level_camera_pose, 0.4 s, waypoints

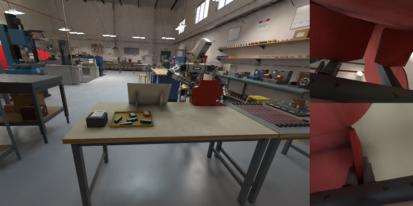R 466 452 1431, 5 86 -51, -100 0 -9, 9. L 690 402 1479, -96 -1 -27, 27 0 -96, 72. Base. Camera 485, 1 32 95, 100 -5 0
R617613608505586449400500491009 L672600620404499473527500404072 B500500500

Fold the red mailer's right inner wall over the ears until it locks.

R617612608505586449401500490004 L673602620404500473527500404072
